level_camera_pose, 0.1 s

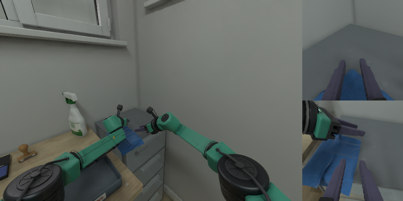R -69 377 566, -66 52 54, 63 0 77, 29. L -169 378 659, 4 44 90, 100 0 -5, 30. Camera 1323, 0 34 94, 100 0 0
R483594391434552554563500577029 L458594415504544590600500495030

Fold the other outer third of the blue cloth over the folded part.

R483600392437554556566500575029 L460601415498544590600500502033
